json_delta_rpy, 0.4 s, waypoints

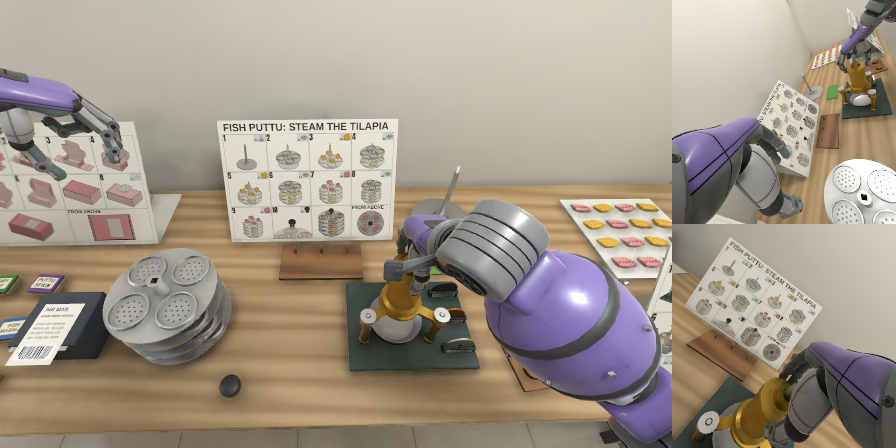R 369 -120 215, 3 0 -100, 100 2 3, 59, tips 15 10 124, 24 84 126, 6 84 125, -10 43 56. L 449 356 364, 0 0 -100, -64 77 0, 52, tips 15 -13 125, 24 -80 125, 6 -80 125, -10 -40 66. Base. Head 0 48. Camera 98 0 621, 67 0 -74, 0 -100 0

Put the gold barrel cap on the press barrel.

{"right": {"position": {"x": -0.7, "y": -1.0, "z": -2.9}, "rotation": {"roll": 0.0, "pitch": -1.0, "yaw": 1.0}, "grip": 0.48, "thumb": {"thumb_x": 0.8, "thumb_y": 0.0, "thumb_z": 0.0}, "index": {"index_x": 0.0, "index_y": 1.0, "index_z": 0.0}, "middle": {"middle_x": 0.0, "middle_y": 0.0, "middle_z": 1.0}, "ring": {"ring_x": 0.0, "ring_y": -0.4, "ring_z": 0.3}}, "left": {"position": {"x": -0.2, "y": -0.1, "z": -0.1}, "thumb": {"thumb_x": -0.1, "thumb_y": 0.0, "thumb_z": 0.0}, "index": {"index_x": 0.0, "index_y": 0.6, "index_z": 0.0}, "middle": {"middle_x": 0.0, "middle_y": 0.1, "middle_z": 0.0}, "ring": {"ring_x": 0.0, "ring_y": 0.0, "ring_z": -0.2}}, "base": {"forward": 0.1, "left": -0.1, "turn_left": 0.0}, "head": {"pan": 0.0, "tilt": -0.1}}
